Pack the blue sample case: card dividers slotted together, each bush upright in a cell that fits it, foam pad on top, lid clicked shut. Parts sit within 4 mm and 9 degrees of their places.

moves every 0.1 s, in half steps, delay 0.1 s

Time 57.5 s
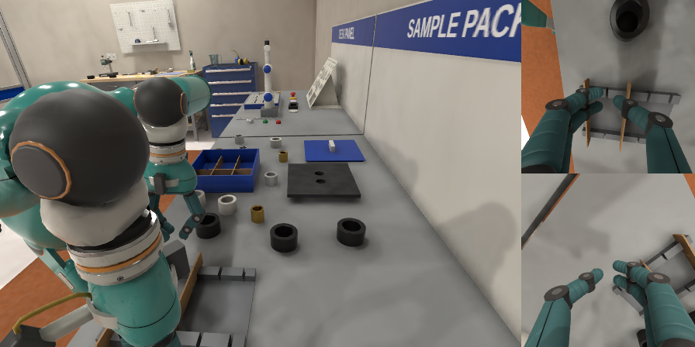C525 R469570291500600500430500571013t500484645i512515647m488515646e399526312 L454575354490599501599510490014t500516645i512485646m488485646e453525427

B492467500
B492469500
B493473500
B494477500
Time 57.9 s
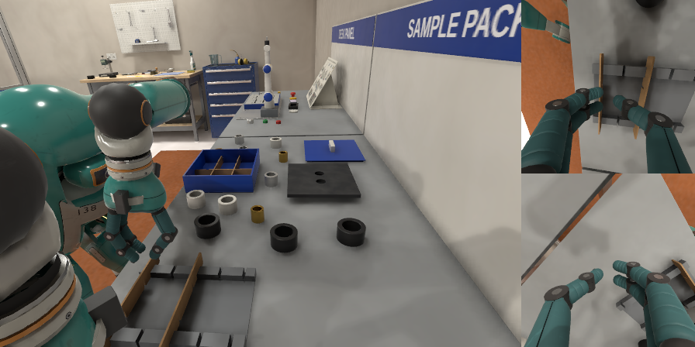C525 R459570277500600500430500571013t500484645i512515647m488515646e388526297 L444575340490599501599510490014t500516645i512485646m488485646e442525413

B495482500
B497488500
B498494500
hold
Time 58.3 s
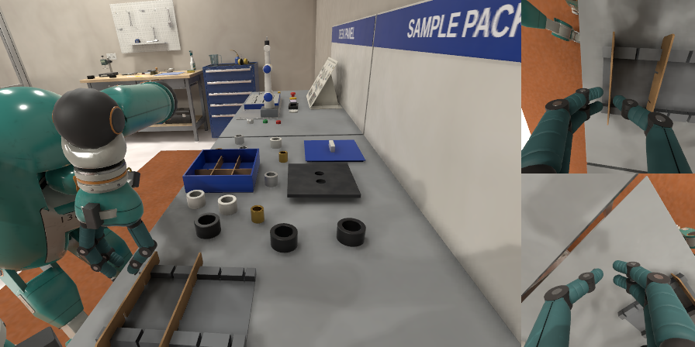C525 R455570271500600500430500571013t500484645i512515647m488515646e384526293 L439575334490599501599510490014t500516645i512485646m488485646e439525408

hold
hold
hold
hold
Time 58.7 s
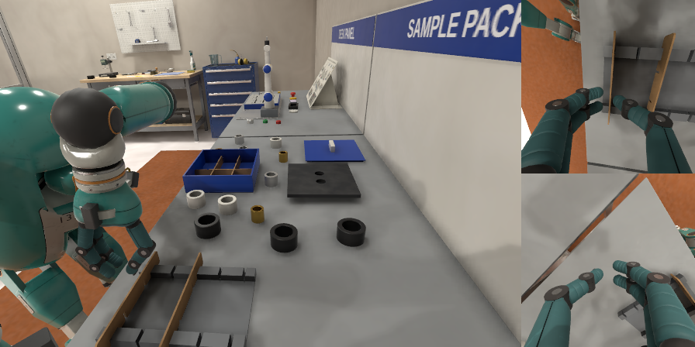C525 R455570272500600500430500571013t500484645i512515647m488515646e384526293 L440575335490599501599510490014t500516645i512485646m488485646e439525408

L499504502
L499510502
L499512502
L499508502
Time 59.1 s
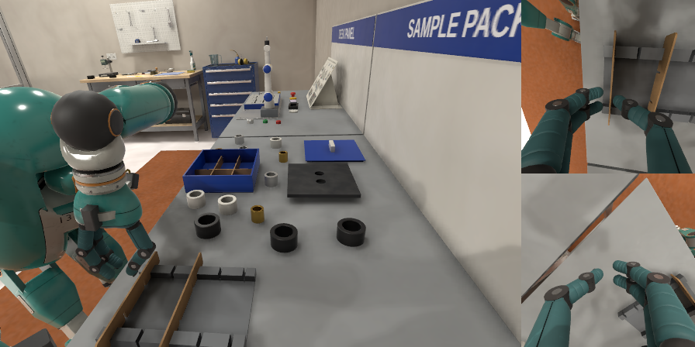C525 R455570272500600500430500571013t500484645i512515647m488515646e384526293 L439576335490599501599510490014t500516645i512485646m488485646e439526408

L500504500
hold
hold
hold
L500522500
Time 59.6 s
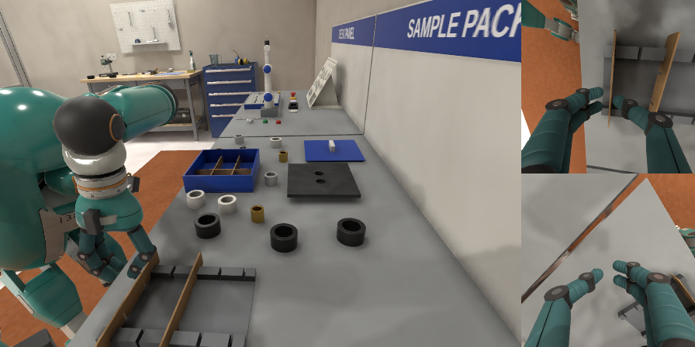C525 R455570272500600500430500571013t500484645i512515647m488515646e384526293 L439577335490599501599510490014t500516645i512485646m488485646e440527409

L500542500
L500546500
L500540500
L500536500
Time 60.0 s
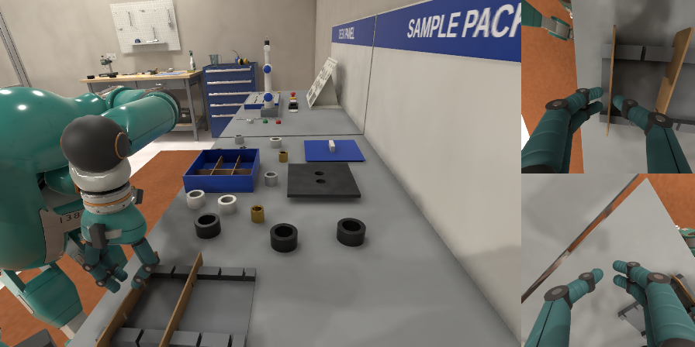C525 R455570272500600500430500571013t500484645i512515647m488515646e384526293 L439584335490599501599510490014t500516645i512485646m488485646e441531409

L500530500
L500516500
L500506500
L500500500
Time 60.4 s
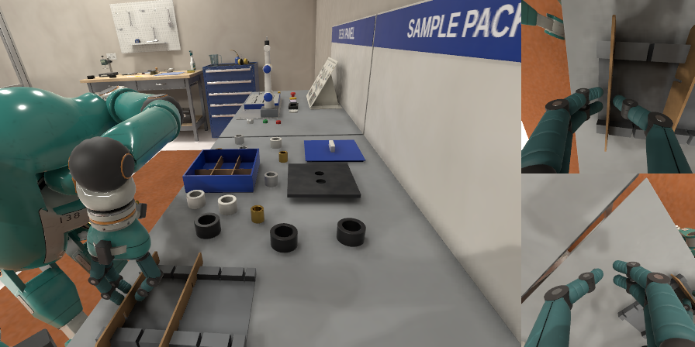C525 R455570272500600500430500571013t500484645i512515647m488515646e384526293 L439590335490599501599510490014t500516645i512485646m488485646e441534409

hold
Lt500497500i500504500m500503500
Lm500504500
Lt500496500i500504500m500504500
Lt500496500i500505500m500504500
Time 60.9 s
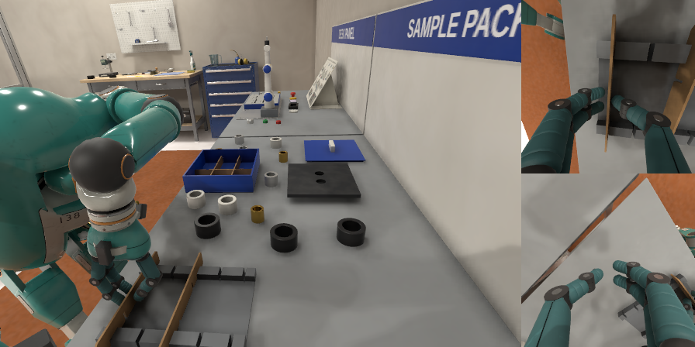C525 R455570272500600500430500571013t500484645i512515647m488515646e384526293 L439590335490599501599510490008t500513645i512488646m488488646e441534409

Lm500504500
Lt500496500i500505500m500504500
Li500505500m500505500
Lt500497499i500503499m500503499
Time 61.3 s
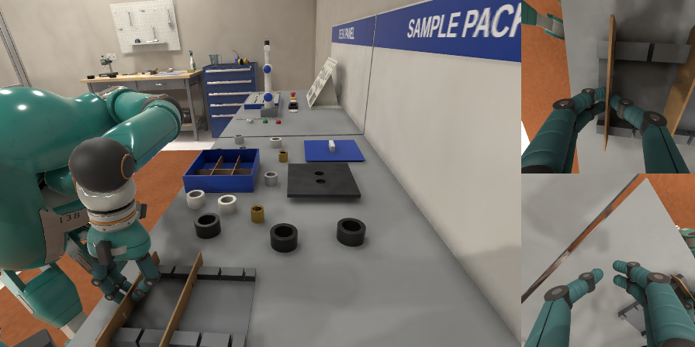C525 R455570272500600500430500571013t500484645i512515647m488515646e384526293 L439590335490599501599510490001t500510645i512492647m488492647e441533409

Lt500488493i500510495m500509495
Lt500478487i500516491m500516491
Lt500476486i500518490m500518491
Li500518490
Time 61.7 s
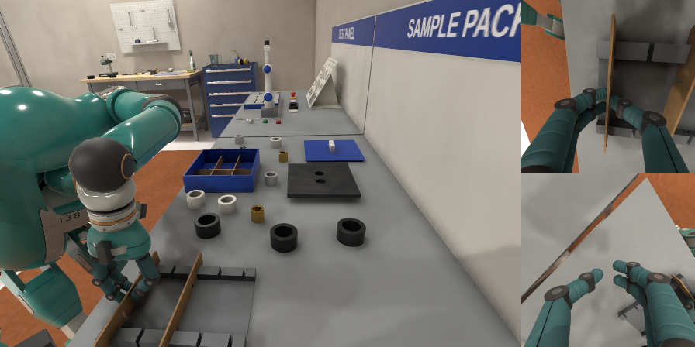C525 R455570272500600500430500571013t500484645i512515647m488515646e384526293 L439590335490599501599510490000t500508644i512494646m488494646e441533409

hold
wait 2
L500496500
L500490500
L500470500
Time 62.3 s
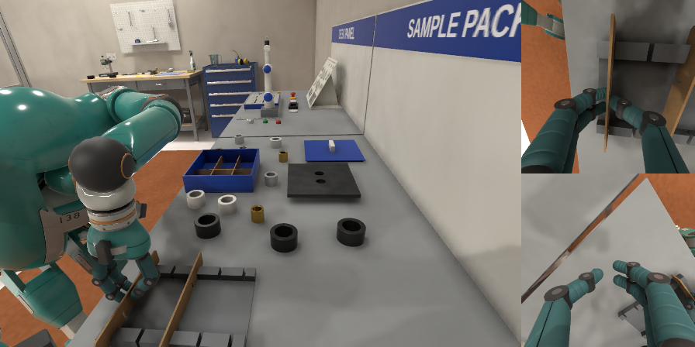C525 R455570272500600500430500571013t500484645i512515647m488515646e384526293 L439589335490599501599510490000t500508644i512494646m488494646e441533409

L502446504
L505426525500492500500
L510422550501482498500
L519444584501472498500
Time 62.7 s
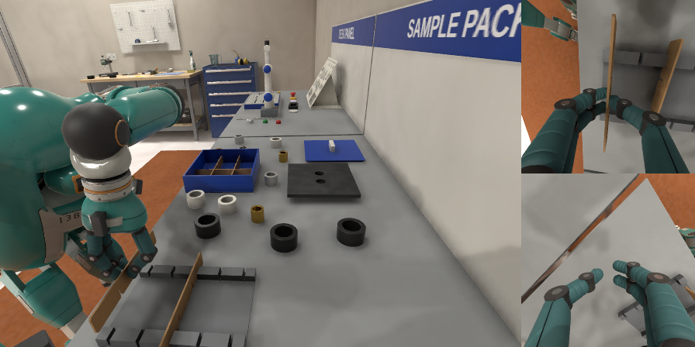C525 R455570272500600500430500571013t500484645i512515647m488515646e384526293 L440577338490599500599510494000t500508644i512494646m488494646e442528411

L525474607501464496500
L526494618501458496500
R500500503 L525500623500456497500
R501502514500496500500 L525504626501456498500
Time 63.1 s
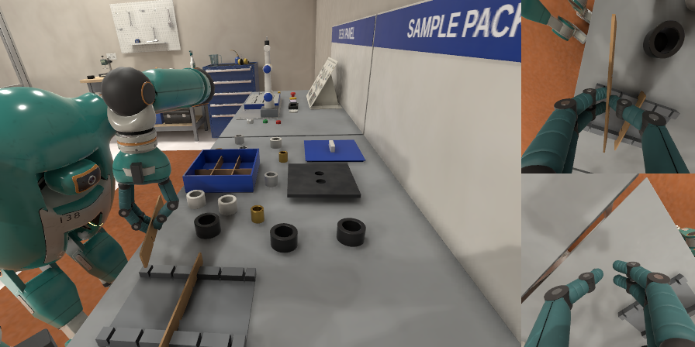C525 R455570272500600500430500571013t500484645i512515647m488515646e384526293 L445571361494600498598506521000t500508644i512494646m488494646e457522432

R503502531500490503500 L528502625501456498500
R506504552500482503500 L528502623500456497500
R507508569500478503500 L528502623500456497500
R507510582502474504500 L528502625498456499500
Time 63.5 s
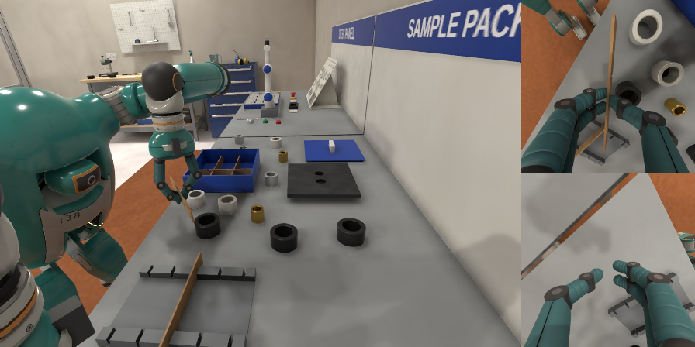C525 R456571280499600500423499564013t500484645i512515647m488515646e384526292 L451571388498600495586505551000t500508644i512494646m488494646e465522460

R509510589502472504500 L528500625498456499500
R511510593502470504500 L526500627498456499500
R509510591503470505500e520502514 L524502627498458499500
R509510591503470505500e524500518 L523502624498458499500
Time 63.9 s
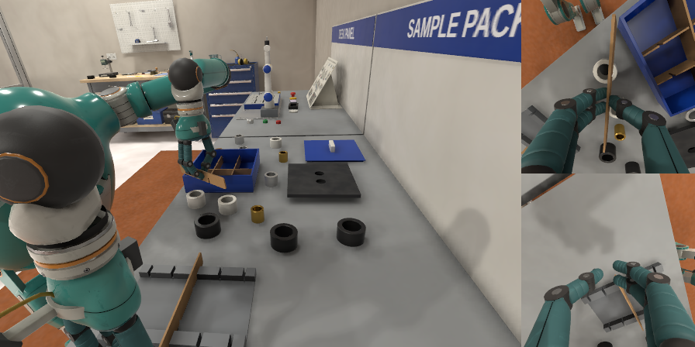C525 R458573302495600500410496544013t500484645i512515647m488515646e388528294 L458572418502600492561505579000t500508644i512494646m488494646e460521497

R509510591503470505500e529502522 L525500623497456500500
R509508591505470504500e530504523 L525500623496456499500
R511510590505472504500e535506527 L526504624496458499500
R510508579502476504500 L524502617496460499500
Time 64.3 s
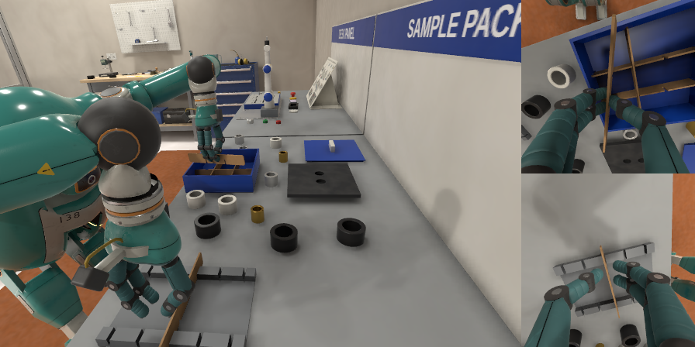C525 R460575319492600501404492525013t500484645i512515647m488515646e392528298 L463572442505599490537507593000t500508644i512494646m488494646e448519518

R507508566502478504500 L524500609496462499500
R505506546503484503500 L517498585497470500500
R504504529502490501500 L512500554499482502500
R503502515 L507500526500492500500
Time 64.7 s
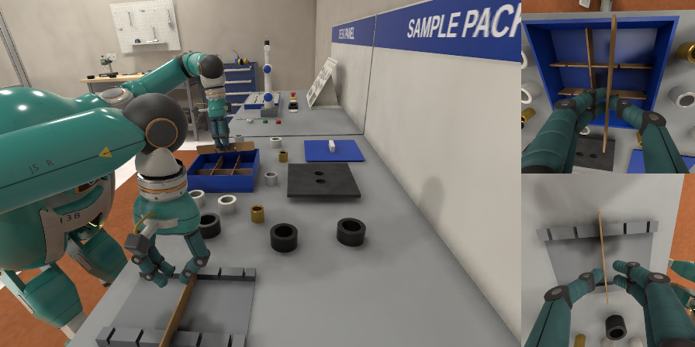C525 R461577332490599501401490511013t500484645i512515647m488515646e399530304 L467572464507599488512511599000t500508644i512494646m488494646e426516535

hold
L500500500
hold
hold
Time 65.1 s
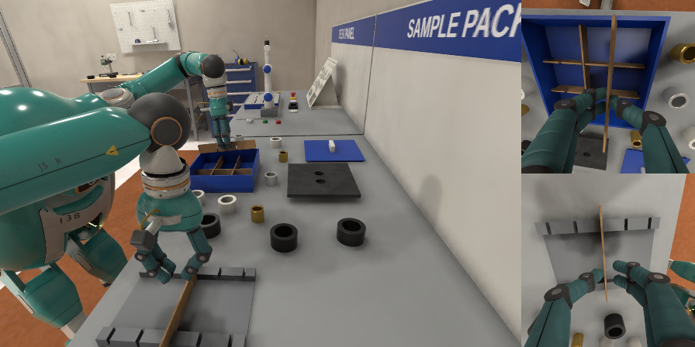C525 R461577333490599501401490510013t500484645i512515647m488515646e399530304 L467572465508599489511510599000t500508644i512494646m488494646e425516536

R501508498 L497502500496498499500
R501516498503500500500 L497504500493496499500
R501520498 L499512502
R501518498 L499520502
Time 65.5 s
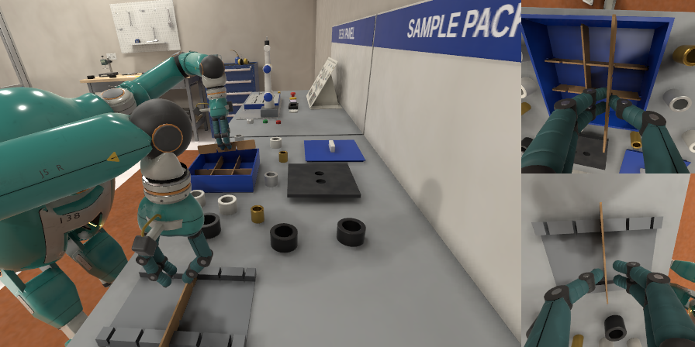C525 R462579333490599502401490510013t500484645i512515647m488515646e399532304 L467573465508599486509513599000t500508644i512494646m488494646e423515537

R500518500 L500522500498500499500
R500516500 L500518500
R500516500 L494510500
R500516500 L492506501500500503500t500478487m500518490
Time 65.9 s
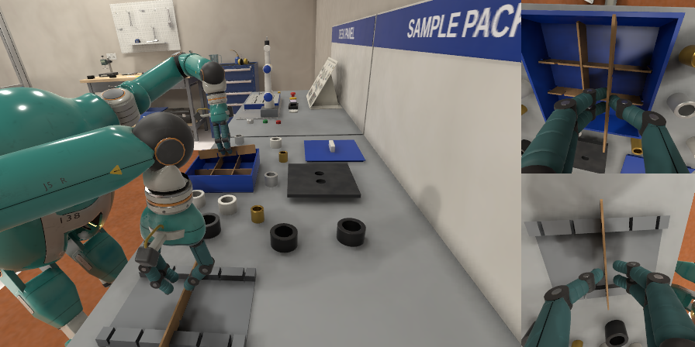C525 R462583333490599502401490510013t500484645i512515647m488515646e399533303 L467577465509598485509514599000t500508644i512494646m488494646e423515537

R500516500 L497510500501500508500
R501514498 L503514500501500514500
R500514500 L503518500501500514500
R500514500 L501518498501500508500
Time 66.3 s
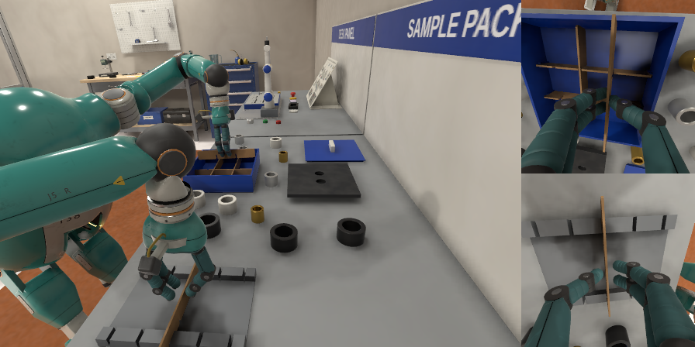C525 R462586333490599502401490510013t500484645i512515647m488515646e399535303 L467579465502599486508514599000t500508644i512494646m488494646e424516536

R500512500 L501518498
R500510500 L501518498
L500518500
L500516500
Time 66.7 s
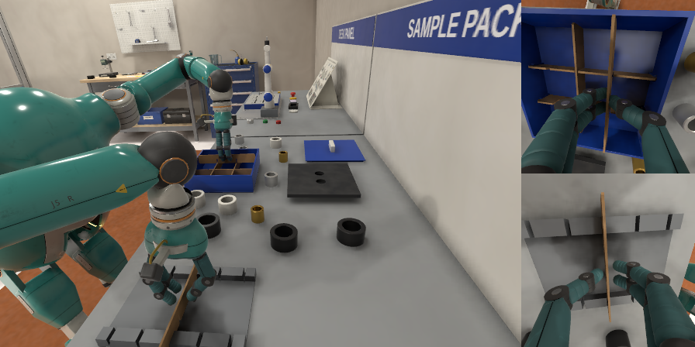C525 R462588333490599502401490510013t500484645i512515647m488515646e399536303 L467584464499599486508514599000t500508644i512494646m488494646e427517535

L502514501
L500512500
L500512500
L500512500
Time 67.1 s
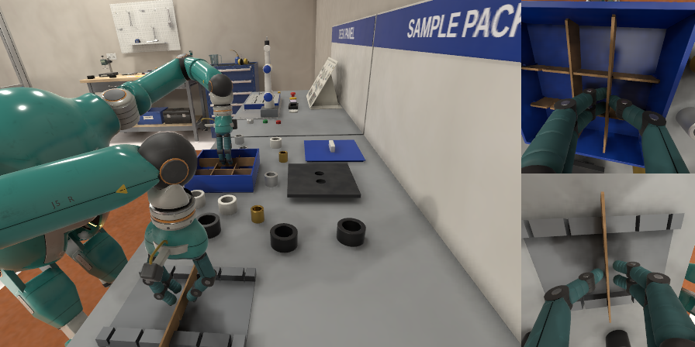C525 R462588333490599502401490510013t500484645i512515647m488515646e399536303 L467587465499599486508514599000t500508644i512494646m488494646e427517535

L500508500
hold
hold
L500506500
L500510500502500501500
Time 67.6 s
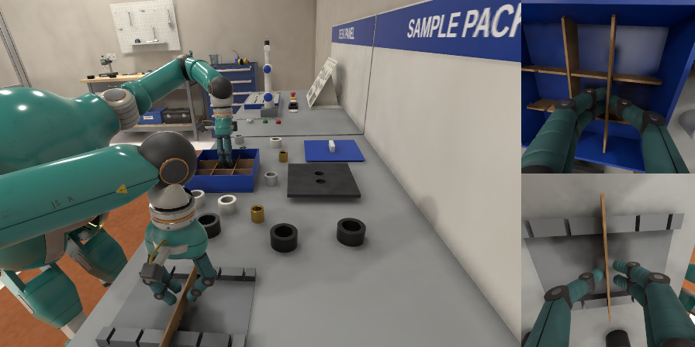C525 R462588333490599502401490510013t500484645i512515647m488515646e399536303 L467588465500599486508514599000t500508644i512494646m488494646e427518535

L500512500
L500510500
hold
hold
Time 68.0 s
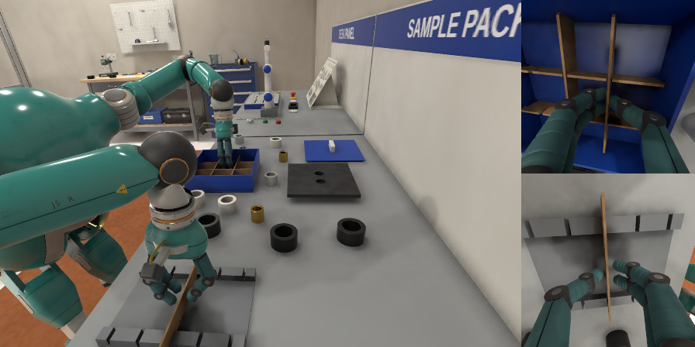C525 R462588333490599502401490510013t500484645i512515647m488515646e399536303 L467590464499599487508513599000t500508644i512494646m488494646e428518535

Rt500504500i500496500m500497500 L500502500t500483491i500514493m500514493
Rt500505500i500495500m500496500 Lt500494497i500505498m500505498
Rt500505500i500495500m500496500 Lt500501500i500499500m500499500
Rt500505500i500495500m500496500 Lt500502500i500498500m500498500
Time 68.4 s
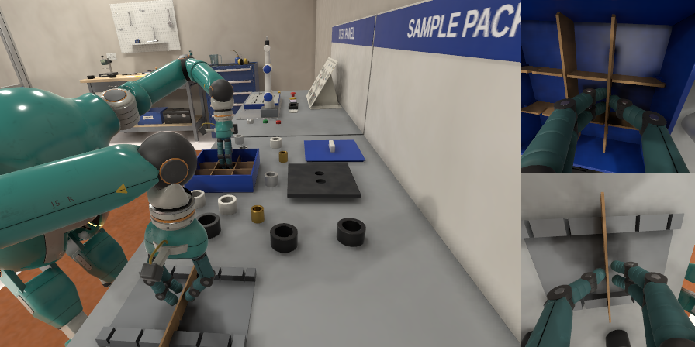C525 R462588333490599502401490510005t500489645i512511647m488511646e399536303 L467590464499599487508513599000t500509644i512493646m488493646e428518535

Rt500505500i500495500m500496500 Lt500503500i500497500m500497500
Rt500505500i500495500m500496500 Lt500504500i500496500m500496500
Rt500499500i500500499m500495500 Lt500506500i500494500m500495500
Rt500506497i500495497m500496498 Lt500503501
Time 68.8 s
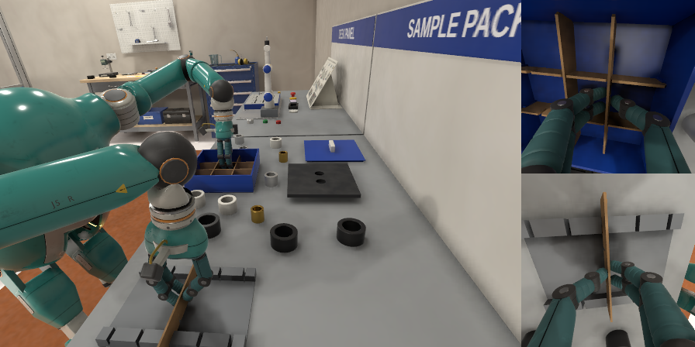C525 R462588333490599502401490510000t500491646i512508647m488508647e399536303 L467590465499599487508513599008t500514644i512489646m488488646e428518535

Rt500516491i500487494m500490495 Lt500502501m500497500
Rt500525485i500481491m500484491
Rt500526484i500480490m500482490
Rt500525485
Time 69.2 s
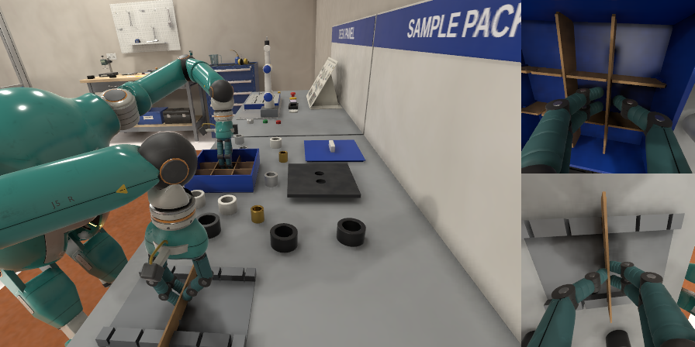C525 R462588333490599502401490510000t500493645i512507646m488507646e399536303 L467590464499599487508513599013t500516645i512486646m488486646e428518535

Rm500483491 L500498500
L500484500
L500464500
R500496500 L500442500
R500490500 L506430502500504500500
